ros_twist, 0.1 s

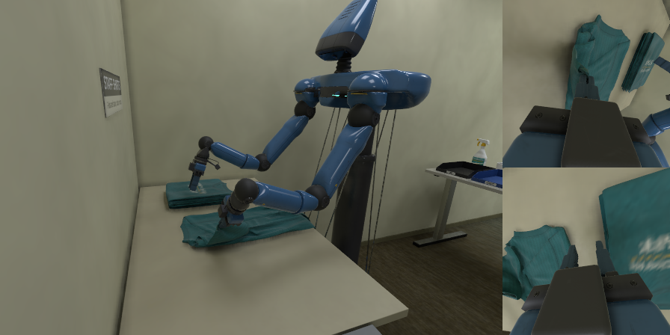R 692 -191 128, 34 13 -93, 0 -99 -14, 36. L 631 189 114, 18 -60 -78, 0 -79 61, 2. Base. Camera 839 1029 571, -33 -90 -27, -94 34 3

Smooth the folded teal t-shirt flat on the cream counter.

right_twist: {linear: {x: 0.012, y: -0.029, z: 0.010}, angular: {x: 0.05, y: -0.04, z: 0.00}}
right_gripper: {position: 0.036}
left_twist: {linear: {x: 0.001, y: -0.061, z: 0.049}, angular: {x: 0.09, y: 0.04, z: 0.03}}
left_gripper: {position: 0.000}
cmd_vel: {linear: {x: 0.000, y: 0.000}, angular: {z: 0.00}}
